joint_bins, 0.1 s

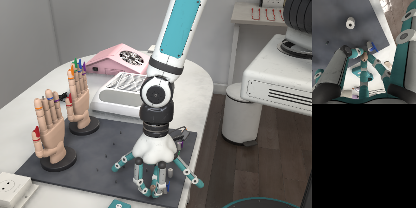R joints -56 41 118 34 16 -82, 291 416 29, -5 19 -98, -27 94 20, 15, tips 0 -16 147, 111 -36 131, 9 12 147, -9 12 147, -112 -36 129. Torso joints 683. Camera -13 907 598, 44 -74 -50, -86 -51 -1

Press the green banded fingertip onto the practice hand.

128 125 129 124 130 132 0 128 127 127 127 128 129 128 129 127 128 128 128 128 128 128 128
